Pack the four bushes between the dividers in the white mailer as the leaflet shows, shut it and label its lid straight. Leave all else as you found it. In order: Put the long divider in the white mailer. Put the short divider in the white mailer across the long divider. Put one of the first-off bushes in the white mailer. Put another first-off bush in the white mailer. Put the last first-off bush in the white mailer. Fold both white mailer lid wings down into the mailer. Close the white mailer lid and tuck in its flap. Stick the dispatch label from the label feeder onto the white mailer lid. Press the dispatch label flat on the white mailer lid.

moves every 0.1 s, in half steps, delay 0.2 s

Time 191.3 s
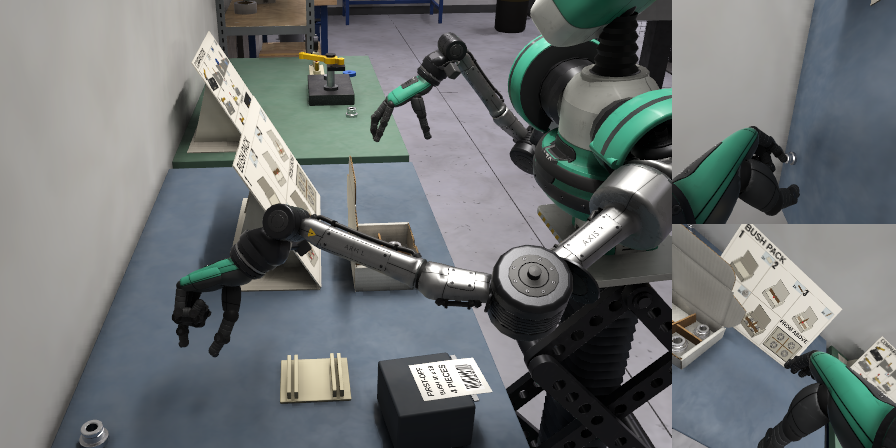C528 R535631610500600500400500493096t515488623i521606624m504606625r487607622l472604602e615644620 L449648442478585452592500460021t515479624i515428626m506457574r490460566l479461559e558614422

L505498491 B500502494
L507498487500498500500 B499502493
L509500482500496500500 B499502491
L511500481500494500500 B499503489
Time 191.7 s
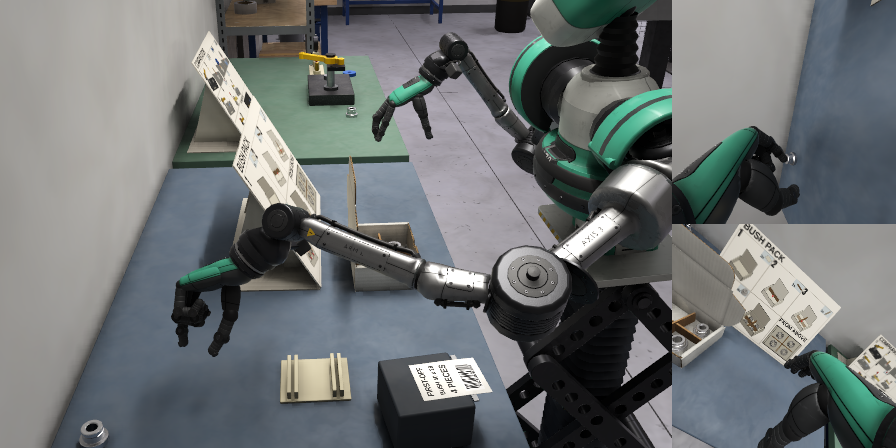C528 R536631611500600500400500494096t515488623i521606624m504606625r487607622l472604602e617644619 L448648442478585452591500459021t515479624i515428626m506457574r490460566l479461559e557614421

L512498480500494500500 B499504487
L511500476500494500500 B499504486
L513500472500494500500 B499505484
L515500470500494500500 B499505482
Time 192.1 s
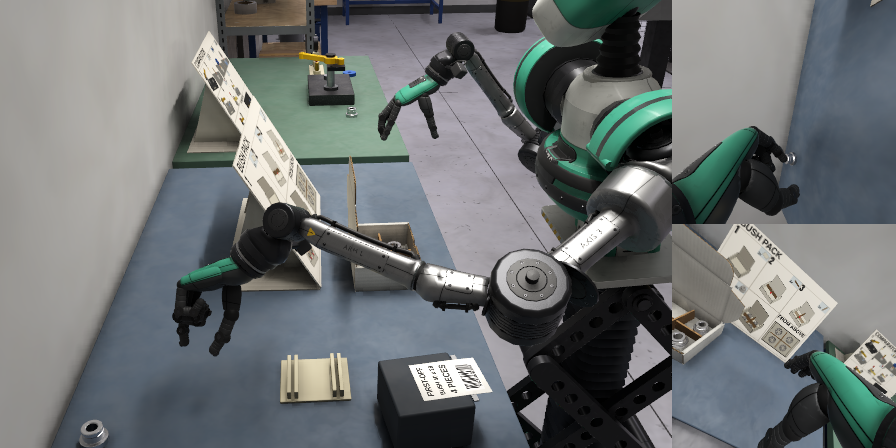C528 R540631613500600500400500498096t515488623i521606624m504606625r487607622l472604602e621644618 L449648442478585452592500460021t515479624i515428626m506457574r490460566l479461559e556615420

L516500469500494500500 B499506481
L518498465500492500500 B499506480
L518498465500492500500 B498506479
L520500461500490500500 B498506478
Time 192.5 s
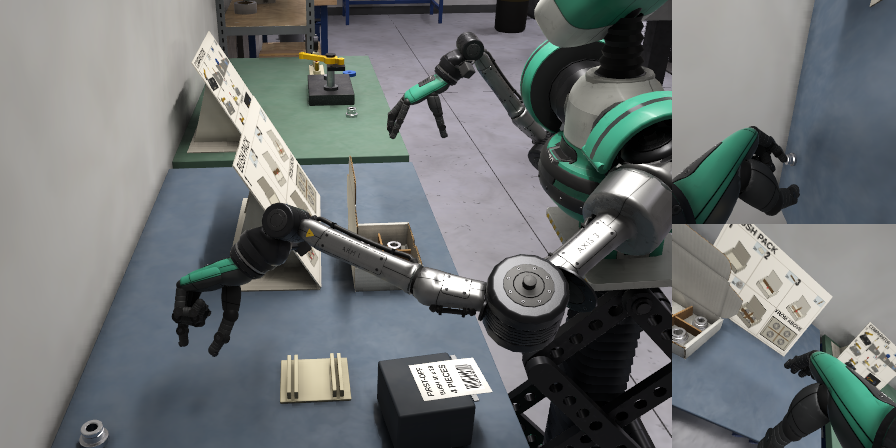C528 R545631614500600500400500502096t515488623i521606624m504606625r487607622l472604602e625644616 L448648443478585452591501459021t515479624i515428626m506457574r490460566l479461559e555615418

L520500461500490500500 B499507477
L520498461500490500500e517490473 B499508476
L519500456499490498500 B498507475
L522500457499490498500 B498507475
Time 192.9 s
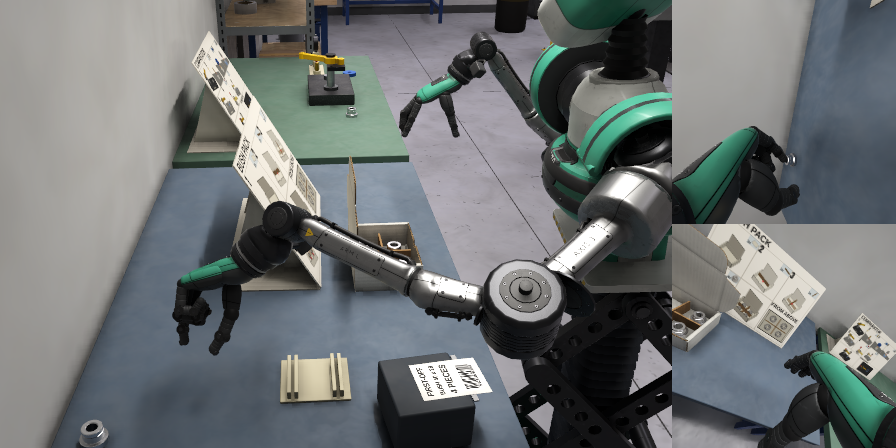C528 R553631616500600500400500510096t515488623i521606624m504606625r487607622l472604602e634644612 L448648443478585452591501460021t515479624i515428626m506457574r490460566l479461559e553614413

L523500458500490500500 B498507474
L523498458500490500500 B498508474
L522500457500490500500 B498508474
L522498457500490500500 B499508475
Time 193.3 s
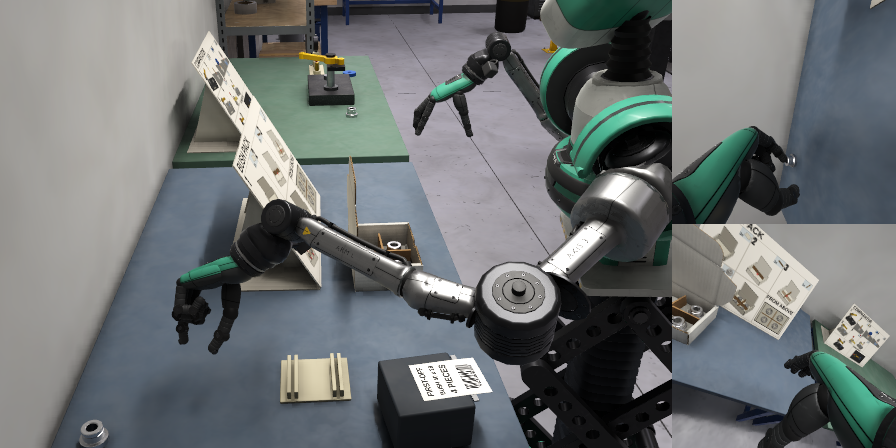C528 R561631618500600500401500516096t515488623i521606624m504606625r487607622l472604602e640644609 L448648444478585452591501459021t515479624i515428626m506457574r490460566l479461559e551613410

L520502458502490499500 B499507475
L520500458500490497500 B499507475
L520500461499492498500 B498507475
L520498461500492500500 B498507476
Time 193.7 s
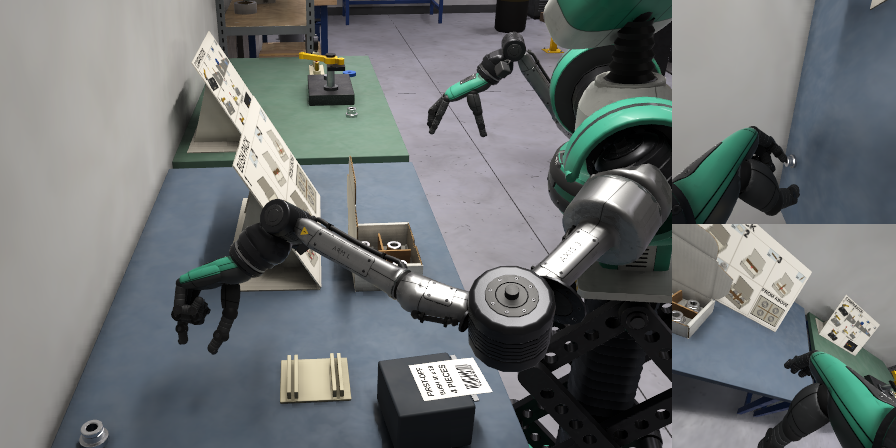C528 R570631618500600500403500524096t515488623i521606624m504606625r487607622l472604602e649644602 L448648444478585452591500459021t515479624i515428626m506457574r490460566l479461559e547612406

L520500461500492500500 B498507477
L518500462500490500500 B499507478
L516502466500492500500 B499506479
L515498467500492500500 B499506481
